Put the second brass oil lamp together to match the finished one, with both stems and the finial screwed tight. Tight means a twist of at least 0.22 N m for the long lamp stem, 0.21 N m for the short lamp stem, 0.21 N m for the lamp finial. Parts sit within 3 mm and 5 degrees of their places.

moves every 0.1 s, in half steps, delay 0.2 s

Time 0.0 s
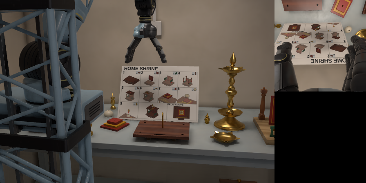C514 R512547614500600500403500525152t500408676i530590678m500590678r470590678e476422519

hold
R507506487502504499500
R517516468508510498500
R532526445513518495500
R547534426517526494500
R551540420519528493500
R552540421520528492500
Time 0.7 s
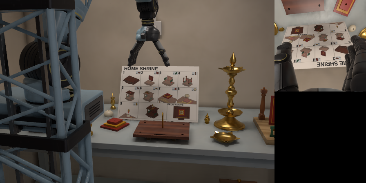C514 R518552605504600508407500537152t500408676i530590678m500590678r470590678e475419512

R549540425521528489500
R548542432520528487500
R549544439519526485500
R550544445519526484500
R549544447519526481500
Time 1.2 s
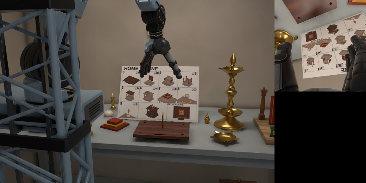C514 R531563587517596523419500559152t500408676i530590678m500590678r470590678e474415503

R547544451519526481500
R545544456518524482500
R545540461515522481500
R543540466514520479500
R543542469515522477500e486534582
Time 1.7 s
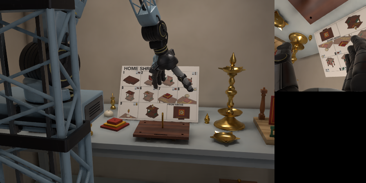C514 R544574575537587533434499576152t500408676i530590678m500590678r470590678e471417510

R545546470515522477500
R549548473514522475500
R544546477513522473500
R539540480511520474500
R534534483510518477500e503564589
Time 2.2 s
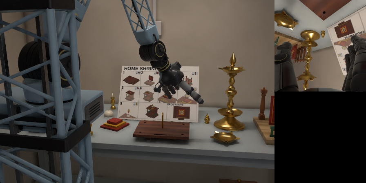C514 R556585567559573534450499587152t500408676i530590678m500590678r470590678e473428530

R529528487508514480500
R520520494503508485500
hold
R502502499
hold
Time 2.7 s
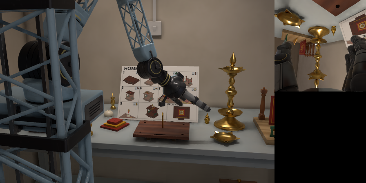C514 R563591564572562532459501591152t500408676i530590678m500590678r470590678e474439545

hold
R485494506498496505500
R465486511497488511500
R447476519492482515500
R436474524490476519500
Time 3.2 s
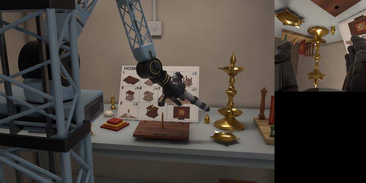C514 R560589565569564533456500590152t500408676i530590678m500590678r470590678e472436542

R430472530489474522500
R430472530487474523500
R429476532486472521500
R426478536485472519500
R425482534485472519500
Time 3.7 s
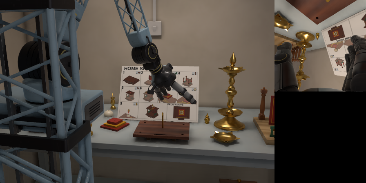C514 R542583572549578539437501578152t500408676i530590678m500590678r470590678e467423526

R424482535484470517500
R424486535484470517500
R423490538483470515500
R419494540482470514500
R416500541482470514500
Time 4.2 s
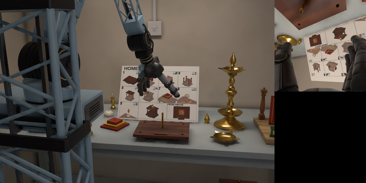C514 R522579581528589536420501559152t500408676i530590678m500590678r470590678e466417514

R417502545484470513500
R421502548483470511500
R419502548483470511500e522512511
R415502549482468509500
R412502548483468506500
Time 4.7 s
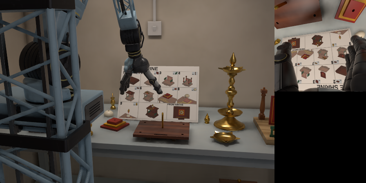C514 R500580592512596527407501536152t500408676i530590678m500590678r470590678e471418513

R409502547483468506500
R407506550483468506500
R409506551484470504500
R408506552483470502500
R408502552485470501500
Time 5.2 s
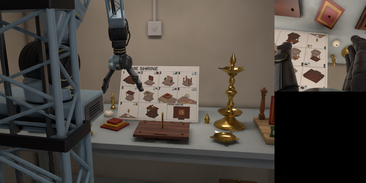C514 R477581604502599513400501508152t500408676i530590678m500590678r470590678e471422522

R417504548487472500500
R429504541488474499500
R443504534491480500500
R459506526494486501500
R481504515
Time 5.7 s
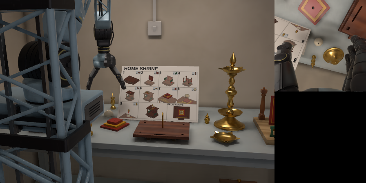C514 R457582615500600501401501484152t500408676i530590678m500590678r470590678e468429535

hold
hold
hold
R484504513500504500500
R469508527500508500500
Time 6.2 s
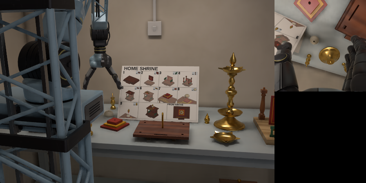C514 R454582617500600500402500481152t500408676i530590678m500590678r470590678e467431537

R450514544500514500500
R442518548500518500500
R436518551500520500500
R435520549500520500500
R438518550502520499500
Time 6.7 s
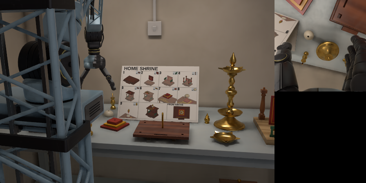C514 R442586627500600500400500494152t500408676i530590678m500590678r470590678e461436547

R439516552502520499500
R442512553502518499500
R450514546500516500500
R462512535501512502500
R472510524503510501500
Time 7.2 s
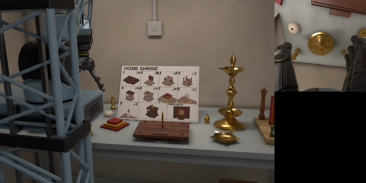C514 R426590640500600499401501511152t500408676i530590678m500590678r470590678e450444557

R486504512
hold
R500498500500500500500
hold
R500500500
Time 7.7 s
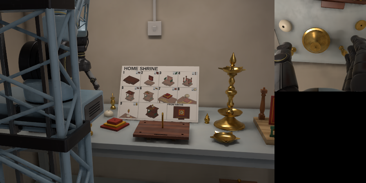C514 R423591644500600500401500516152t500408676i530590678m500590678r470590678e448447560

R498500501t500501500i500499500m500499500r500499500
R481498507t500505500i500495500m500495500r500495500
R457498518t500508500i500492500m500492500r500492500
R429500528t500507500i500499500m500499500r500499500
R411500537t500507502i500497501m500497501r500497501
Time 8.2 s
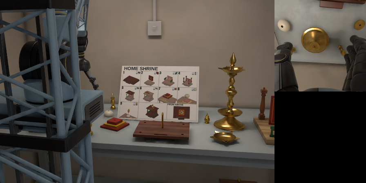C514 R418591645500600500401500516149t500413676i530585679m500585679r470585679e445448561

R403502543t500498500i500499500m500499500r500499500
R400500547t500500499i500496499m500496499r500496499
R400500547t500501499
R399498548t500503499i500498499m500498499r500498499
R400500550t500510502i500495501m500495501r500495501
